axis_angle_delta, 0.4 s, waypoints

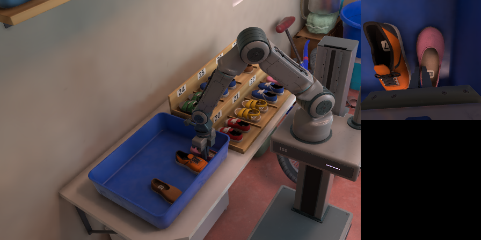R 336 -347 27, 4 0 -100, -100 0 -4, 5. Base. Camera 1201 318 1076, -59 -53 -61, -59 80 -12

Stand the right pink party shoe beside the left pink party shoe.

position: 0.0 0.0 2.1; gripper: 0.0
base: 0.0 0.0 0.0
